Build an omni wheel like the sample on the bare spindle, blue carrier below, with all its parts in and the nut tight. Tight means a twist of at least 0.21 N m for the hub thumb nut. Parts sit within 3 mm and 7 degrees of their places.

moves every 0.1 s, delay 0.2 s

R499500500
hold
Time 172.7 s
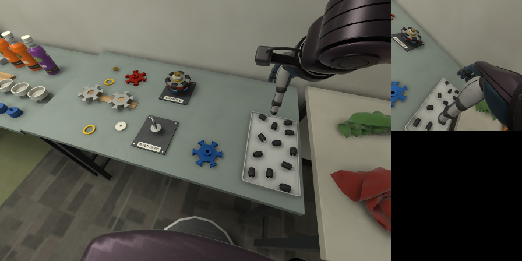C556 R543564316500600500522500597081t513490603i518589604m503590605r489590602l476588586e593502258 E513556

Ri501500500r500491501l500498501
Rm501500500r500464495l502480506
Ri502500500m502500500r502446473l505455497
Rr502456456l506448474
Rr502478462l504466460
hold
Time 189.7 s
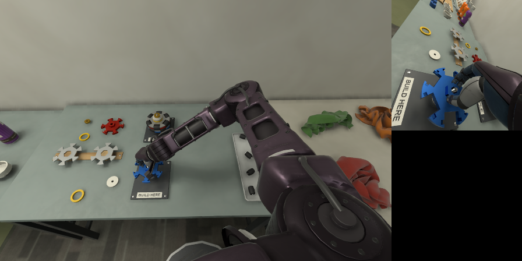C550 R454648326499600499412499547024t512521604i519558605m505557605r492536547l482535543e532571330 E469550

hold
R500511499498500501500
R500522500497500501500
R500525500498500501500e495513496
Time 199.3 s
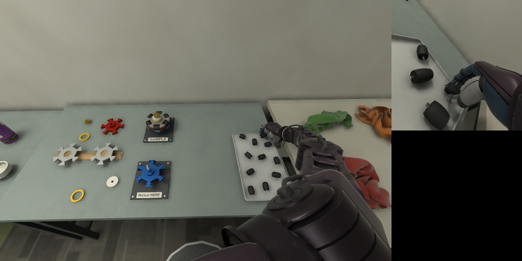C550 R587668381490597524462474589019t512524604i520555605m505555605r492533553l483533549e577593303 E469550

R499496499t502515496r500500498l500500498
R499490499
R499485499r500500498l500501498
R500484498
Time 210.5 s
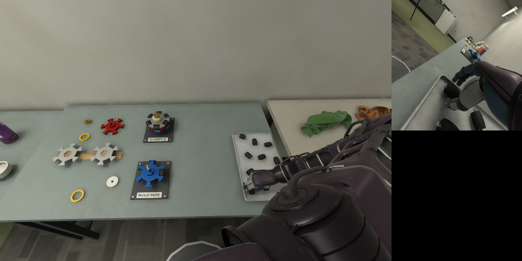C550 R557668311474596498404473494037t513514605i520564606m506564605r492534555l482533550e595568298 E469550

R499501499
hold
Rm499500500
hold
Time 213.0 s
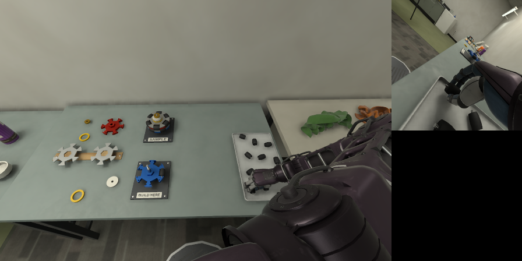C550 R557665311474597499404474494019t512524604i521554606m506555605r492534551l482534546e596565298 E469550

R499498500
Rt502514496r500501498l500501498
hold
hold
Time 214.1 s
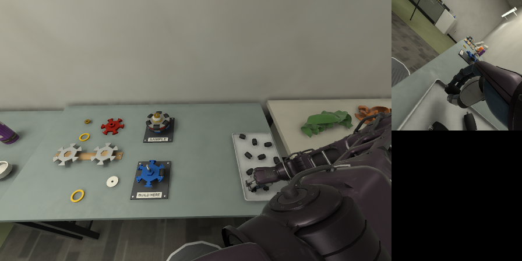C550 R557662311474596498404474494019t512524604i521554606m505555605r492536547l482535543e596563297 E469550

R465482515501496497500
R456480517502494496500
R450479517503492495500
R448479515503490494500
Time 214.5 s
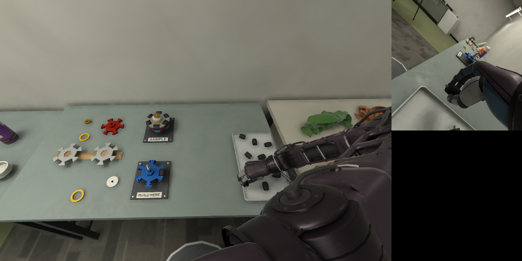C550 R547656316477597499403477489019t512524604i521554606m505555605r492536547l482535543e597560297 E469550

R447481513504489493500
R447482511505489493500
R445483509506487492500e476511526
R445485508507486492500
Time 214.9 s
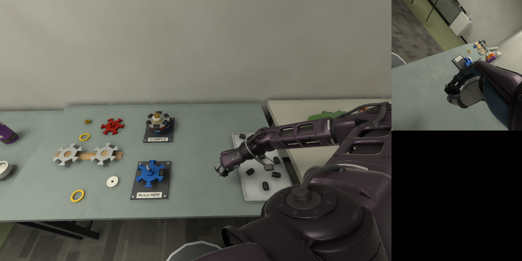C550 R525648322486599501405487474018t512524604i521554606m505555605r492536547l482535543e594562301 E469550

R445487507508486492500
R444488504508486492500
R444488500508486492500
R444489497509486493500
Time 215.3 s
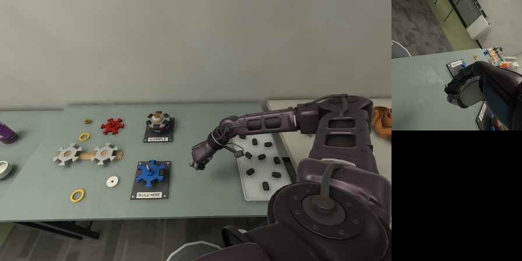C550 R500641325497599511413503451018t512524604i521554606m505555605r492536547l482535543e576568316 E469550

R444492494509486494500
R444494491509487495500
R443498488509487496500
R444503487508488497500
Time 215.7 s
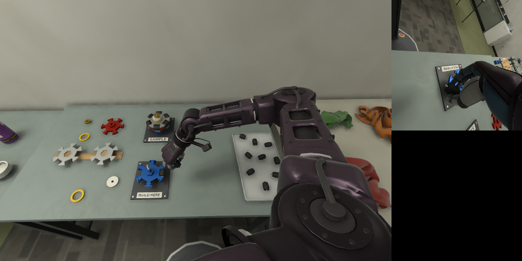C550 R480638324503598522423516438018t512524604i521554606m505555605r492536547l482535543e560571325 E469550

R448510485507489497500e442506504
R452517483507490498500e444509498
R462526484506492499500e455514493
R475533487505494499500
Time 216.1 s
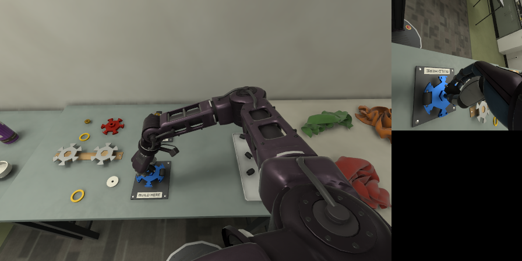C550 R454642318503594535438529427018t512524604i521554606m505555605r492536547l482535543e528575328 E469550

R487533491
R495526496502498500500
R499515498501499501500
hold
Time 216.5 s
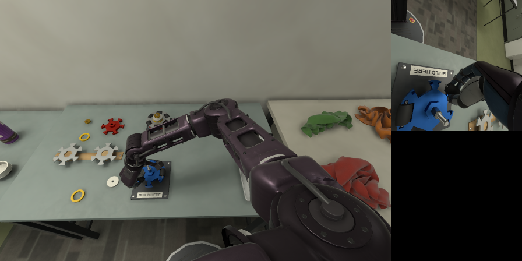C550 R447654315502592539442533425018t512524604i521554606m505555605r492536547l482535543e519581325 E469550

R500500499
R500500499
hold
hold
Rt503514496i498491497m500493497
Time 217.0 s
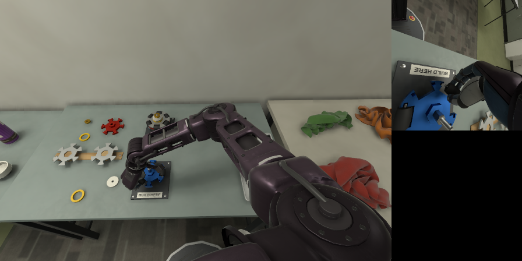C550 R447656315501592539443533425018t512524604i521554606m505555605r492536547l482535543e518583324 E469550

R500500498
hold
hold
hold
R501501498499496498500
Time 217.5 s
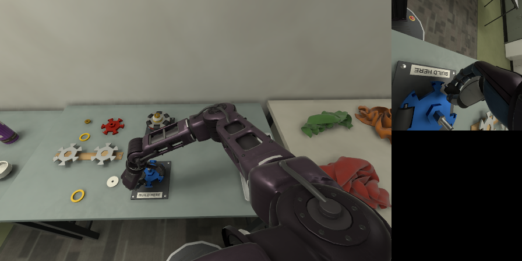C550 R447656315501592539443533425018t514523604i520554605m505554605r492536547l482535543e518583324 E469550

R501502498499493496500
R500503498499494497500t500514496m500494498
R500503498
R501502498499500498500
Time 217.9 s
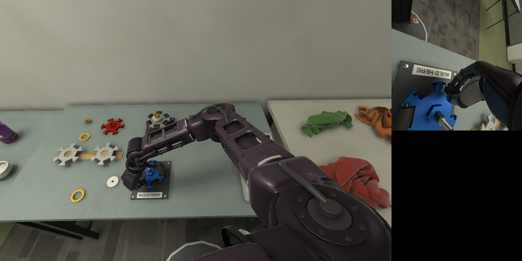C550 R448657315502592538448534421018t514523604i520554605m505554605r492536547l482535543e517583324 E469550

R502501498498500496500
R500502499497500494500
R498503500496500492500
R497503500495500490500
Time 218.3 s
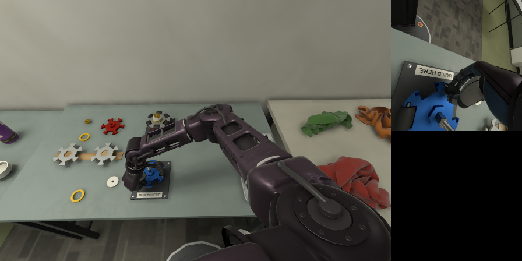C550 R448658314504593537450534420018t513523604i520554605m505554605r492536547l482535543e516583324 E469550

R497503500495500489500
R497503500496500493500
R498502500
R499501500
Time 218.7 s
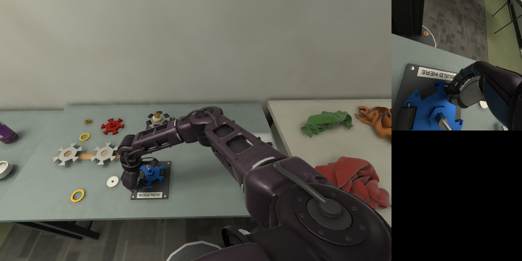C550 R448660315517594530455534418018t513523604i520554605m505554605r492536547l482535543e509584321 E469550

hold
hold
Rt501511497i499493498m500495498
Rt500504499i500498499m500498499
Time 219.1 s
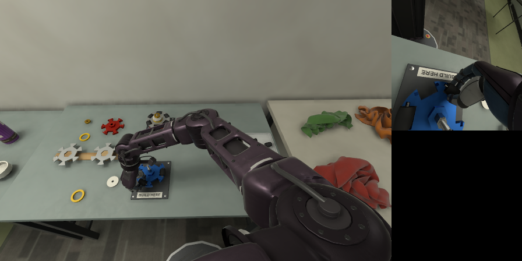C550 R447660315518594528456534417018t513523604i520554605m505554605r492536547l482535543e507585320 E469550

Rt500499500i500501500m500501500
Rt500497500i500503500m500503500
Rt500495500i500505500m500505500
Rt500492500i500510500m500509500r500500501l500498502
Rt500494500i500507500m500507500r500498505l500499502
Rt500497500r500499504l500499504
Rl500499502
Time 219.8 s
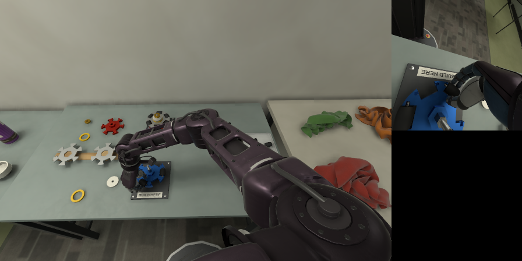C550 R448660315518594529456534417029t513518604i520560605m505560605r492536547l482535543e507585320 E469550

Rr500500502l501498503
R500497498l501499503
R502489497500495500500l501500503
R505480496500490500500r500500502l500500502
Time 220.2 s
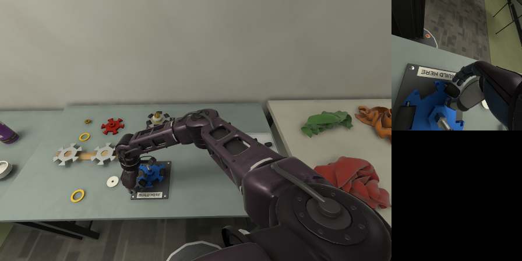C550 R448660315518594529456534417037t513515604i520564605m505564605r492535552l482533547e507585320 E469550

R515475491499486500500
R526475487499482500500
R537480484499481500500r500500501
R542486482499481500500
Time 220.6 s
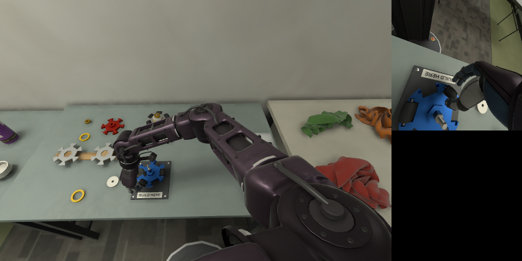C550 R450653313514594530466533412037t513515604i520564605m505564605r492534554l482533550e511581323 E469550

R545490483499481500500
R547493485498481500500r500499501e534489507
R548495488498481499500e535490505
R548497490499481499500
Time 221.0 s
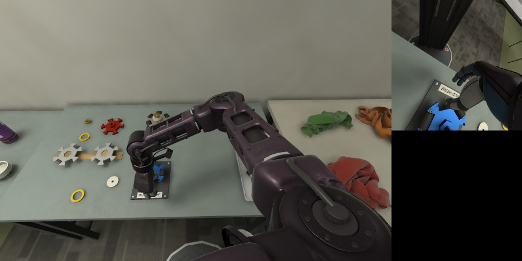C550 R467647307505595532492532406037t513515604i520564605m505564605r492534555l482532550e524576328 E469550

R548500492499481499500e532490501
R549501493498480499500e532484501
R549501494498481499500e534487498
R549501495499481499500e537491495
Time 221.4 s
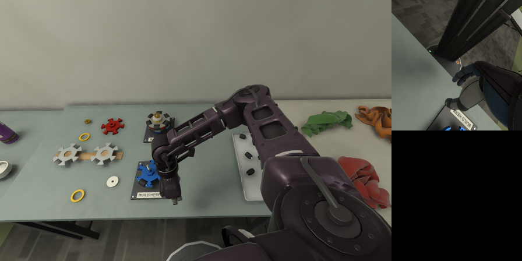C550 R489645303495595530522531407037t513515604i520564605m505564605r492533556l482532550e542570329 E469550

R549501497499481499500
R548501498499481499500
R547502499499481499500
R546503501499481499500
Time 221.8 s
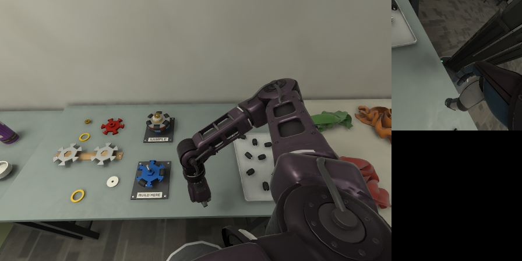C550 R507646301488596526544529415037t513515604i520564605m505564605r492533556l482532550e554567328 E469550

R546504503499481499500
R547505505499481498500
R548505507499481498500
R548506508499481499500
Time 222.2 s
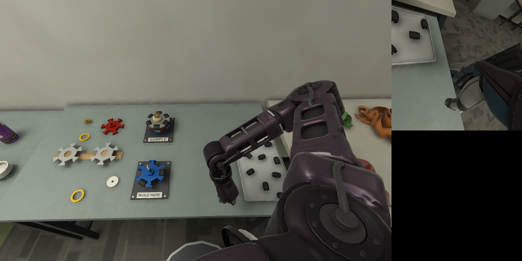C550 R527647302481596520566528430037t513515604i520564605m505564605r492533556l482532550e571564321 E469550

R547507510499481499500
R546508512499481498500
R545509513500481498500
R545512514500480498500
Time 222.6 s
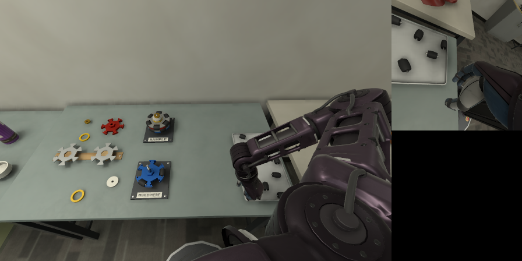C550 R547650306478597513583526451037t513515604i520564605m505564605r492533556l482532550e587561309 E469550

R540514515500481499500
R534516515500481499500
R522517511500483499500
R511516507500486498500
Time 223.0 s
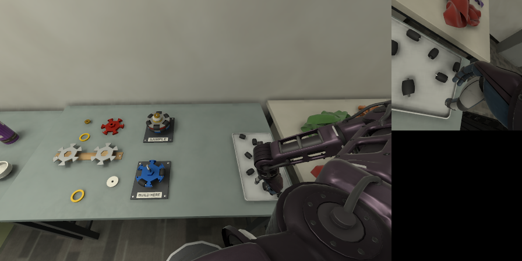C550 R566655312477597505594524476037t513515604i520564605m505564605r492533556l482532550e596559299 E469550

R504510504500491499500
hold
hold
hold
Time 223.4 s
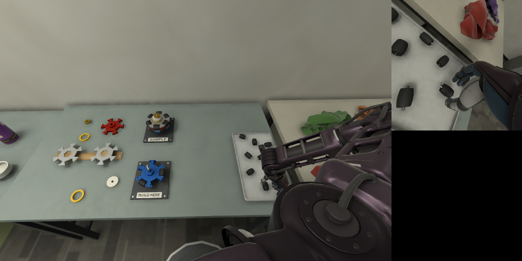C550 R573661315477597500597522496037t513515604i520564605m505564605r492533556l482532550e595560299 E469550

hold
R498500500
R497500501
hold
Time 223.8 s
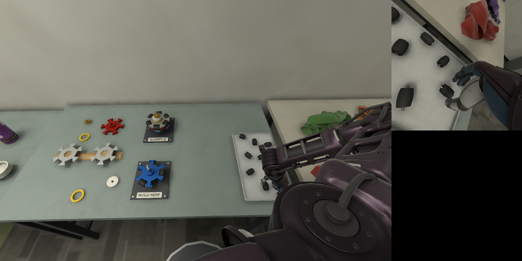C550 R573661315477597500597523496037t513515604i520564605m505564605r492533556l482532550e595560299 E469550

hold
hold
R500506500501501499500
R500512500
R499513500
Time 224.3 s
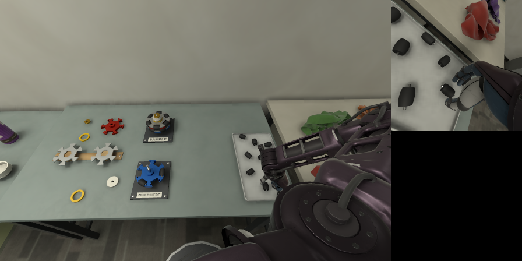C550 R572662315477597500597523496037t513515604i520564605m505564605r492533556l482532550e595560300 E469550

R499510499
R500507499e498505501
R500504499e501504498
hold
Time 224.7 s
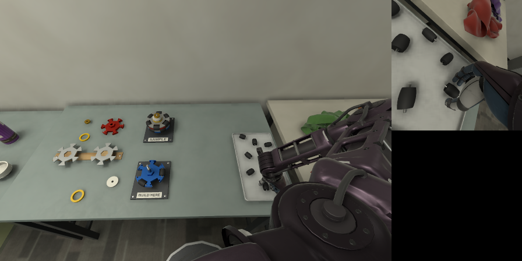C550 R572666315478598501597522495037t513515604i520564605m505564605r492533556l482532550e592562304 E469550

R499500500
hold
hold
Rt500505500i500494500m500496500
hold
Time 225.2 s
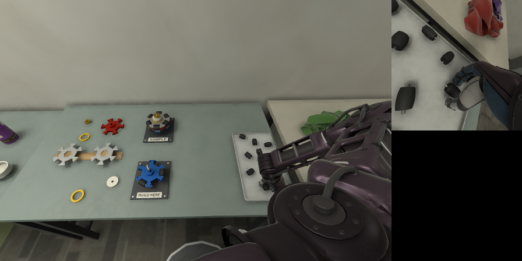C550 R573668315478598501597522495037t513515604i520564605m505564605r492533556l482532550e592564303 E469550

Rm500496500
Rt500504500i500494500m500496500
Rt500504500i500494500m500496500
Rt500504500i500494500m500496500
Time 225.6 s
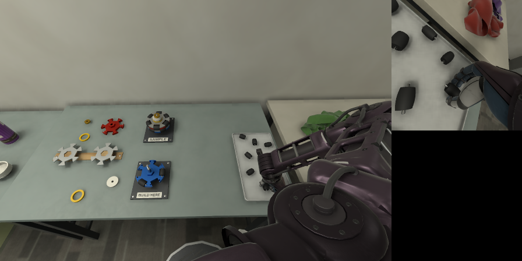C550 R573668315478598501597522495027t513519604i520558605m505560605r492533556l482532550e592564303 E469550

Rt500504500i500494500m500496501
Rt500499500i499499500m500496501
Ri499500499m500495500
Rt501505499i499495499m500499499
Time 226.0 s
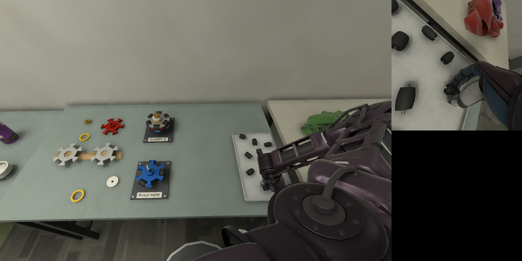C550 R573668315478598501597522495020t512522605i521553606m505555605r492533556l482532550e592564303 E469550

Rt501513497i499492498m500498498r500501498l500501499
Rt501517496i499491498m500497498r500500497l501500498
Rt501515496m500495498
Ri498491497r500500498l501500498
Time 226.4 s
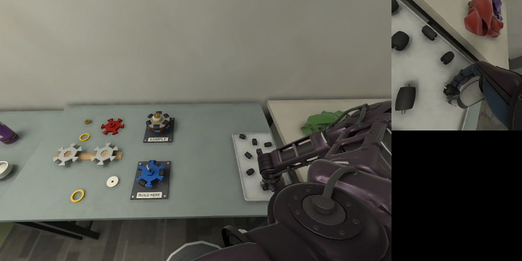C550 R573668315478598501597522495019t512522604i520552606m505554605r492534555l482533549e592564303 E469550

Rt502514496r500500498l501500498
R500500499i498490497m499494498r500500498
Rt502515496r500500498l500500498
Rr500500498l500500498
R500500499r500500498
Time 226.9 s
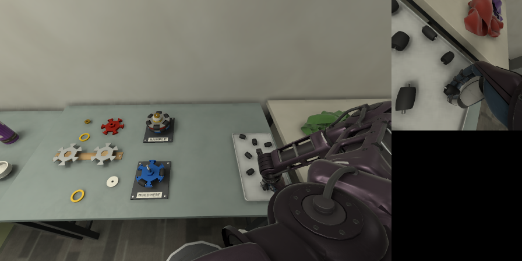C550 R573668315478598501597522495018t512523604i520552606m505554605r492534552l483533547e592564303 E469550

Rt502516496r499500498l500501498
hold
R499494499
R498488499t502516495r500501499l500501499
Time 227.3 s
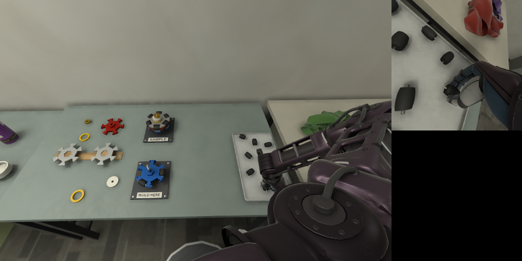C550 R573668315478598501597522495018t512523605i520552606m505553605r492533549l482533544e592564303 E469550

R498485500
R499486500
R499491500
Ri499489496r500501499
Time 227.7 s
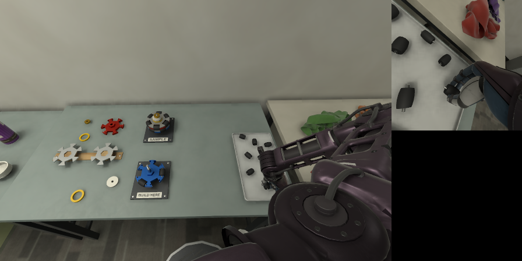C550 R573663315478598501597522495017t512523605i520552606m505553605r492534548l482535543e594562301 E469550

hold
hold
hold
hold
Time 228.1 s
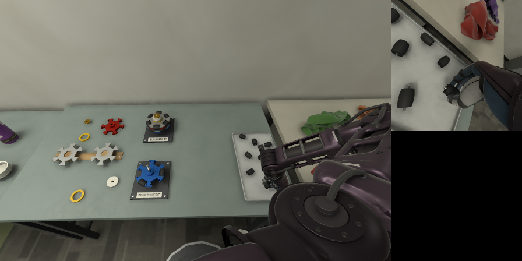C550 R572662315478598501597522495017t512523604i521551606m505553605r492535547l482535543e595561300 E469550

hold
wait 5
Rt504516496m500495498r500501500
R494497501500499500500
R483492503500497501500
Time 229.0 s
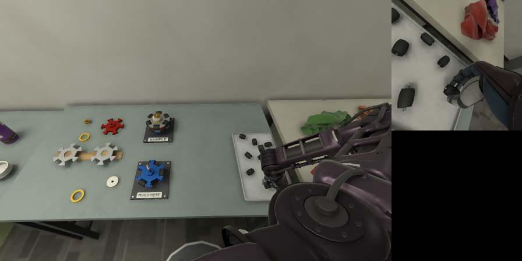C550 R572662315478598501597522495017t512523604i521551606m505553605r492535547l482535543e595561300 E469550

R469488506501495501500
R457487509502492501500
R448488512502490501500
R444490512503488502500
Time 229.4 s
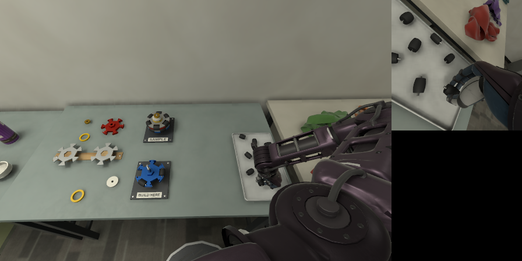C550 R564658317477597501597523501017t513523605i521552606m505553605r492536547l482535543e594561301 E469550

R444492511503486502500
R444492511503484503500
R444492512503483503500e464504527
R443493512503482503500e458498529
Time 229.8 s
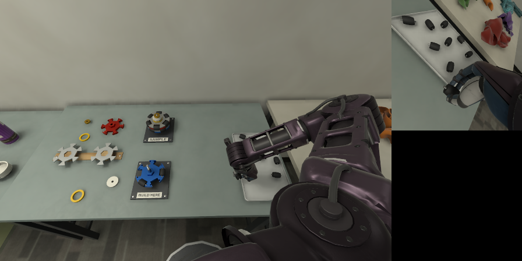C550 R540654322474597500595525520017t513523605i521552606m505553605r492536547l482535543e583566312 E469550

R443493512503482504500e457495526
R444494512502482504500e458494522
R445494512502482504500t502516495i497489496e460494518
R446495511502481505500
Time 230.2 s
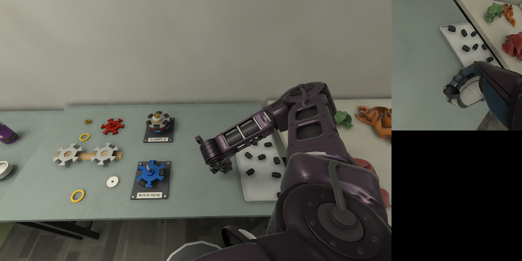C550 R516651327470595497585528545017t513523605i521552606m505553605r492536547l482535543e566566323 E469550

R446496510502482505500
R446497511502483504500
R445498512501484504500
R444500512501486504500
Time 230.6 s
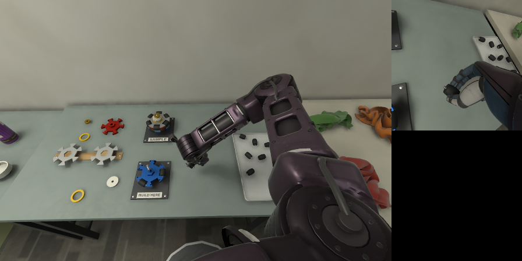C550 R493649331466594490568532566017t513523605i520552606m505553605r492536547l482535543e550565329 E469550

R445503511501488504500
R449506509500489503500
R459510506500491503500
R474514504501494502500
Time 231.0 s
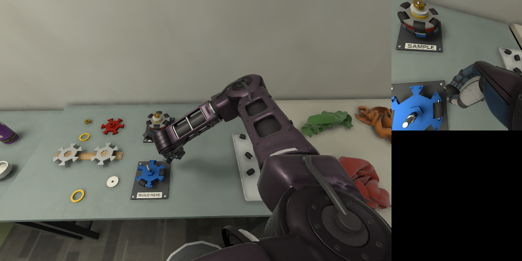C550 R468651337464592483550534579017t513523605i520552606m505553605r492536547l482535543e529568330 E469550

R488513502
R496507500500499501500
hold
hold
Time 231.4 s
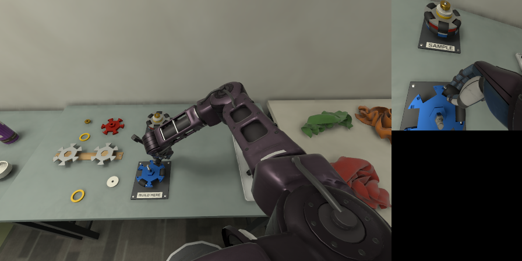C550 R460655338464591481545535582017t513523605i520552606m505553605r492536547l482535543e523571329 E469550

hold
hold
R501500498
hold
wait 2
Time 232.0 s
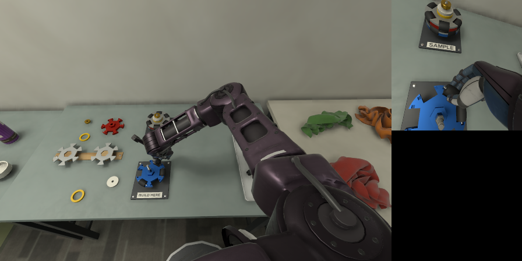C550 R460655338463591481544535582017t513523605i520552606m505553605r492536547l482535543e523571329 E469550

R500502499
R500505499501500500500
R500505499i498488496m501496499
R500504499
R501502498499500498500
